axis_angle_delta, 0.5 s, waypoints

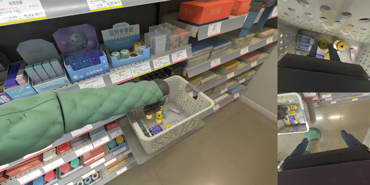R 574 -493 1376, 0 0 -100, 0 -100 0, 110. L 737 -168 1005, 30 -4 -95, -14 -99 0, 34. Camera 417 97 1533, 61 -39 -69, -58 -81 -5

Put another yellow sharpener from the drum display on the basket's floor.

right position: 0.0 0.0 0.0; rotation: -0.69 -0.73 -0.03 0.1
left position: 0.0 0.1 -1.5; rotation: -0.44 0.76 0.48 0.1; gripper: 3.3
